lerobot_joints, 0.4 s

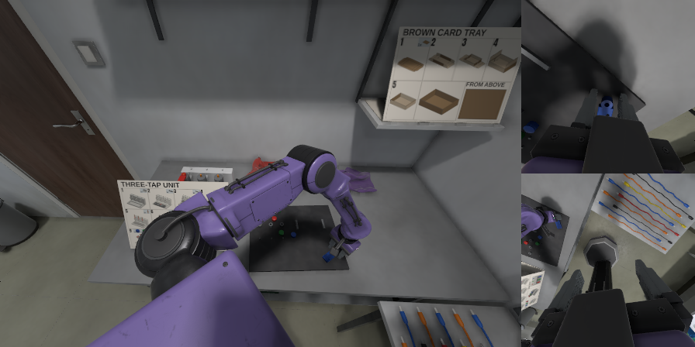R joints 168 33 40 112 -3 -99 76, 392 -162 493, 0 0 -100, 0 -100 0, 94. L joints 100 0 20 73 -29 -39 43, 533 129 25, 0 0 -100, -8 -100 0, 39. Torso joints 824. Base. Head 53 45. Camera 99 65 782, 42 56 -71, 80 -60 0
{"right_j1.pos": 167.9, "right_j2.pos": 33.2, "right_j3.pos": 40.2, "right_j4.pos": 112.0, "right_j5.pos": -3.1, "right_j6.pos": -98.7, "right_j7.pos": 75.5, "right_grip.pos": 100, "left_j1.pos": 99.7, "left_j2.pos": 0.1, "left_j3.pos": 20.3, "left_j4.pos": 73.2, "left_j5.pos": -28.8, "left_j6.pos": -38.6, "left_j7.pos": 42.8, "left_grip.pos": 41, "t1.pos": 823.7, "forward.pos": 0.0, "left.pos": 0.0, "turn_left.pos": 0.0, "pan.pos": 53.2, "tilt.pos": 45.3}

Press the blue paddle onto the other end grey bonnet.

{"right_j1.pos": 167.9, "right_j2.pos": 33.2, "right_j3.pos": 40.2, "right_j4.pos": 112.0, "right_j5.pos": -3.1, "right_j6.pos": -98.7, "right_j7.pos": 75.5, "right_grip.pos": 100, "left_j1.pos": 99.6, "left_j2.pos": 0.2, "left_j3.pos": 20.3, "left_j4.pos": 73.2, "left_j5.pos": -28.8, "left_j6.pos": -38.6, "left_j7.pos": 42.8, "left_grip.pos": 13, "t1.pos": 823.7, "forward.pos": 0.1, "left.pos": -0.1, "turn_left.pos": 0.0, "pan.pos": 53.1, "tilt.pos": 45.3}
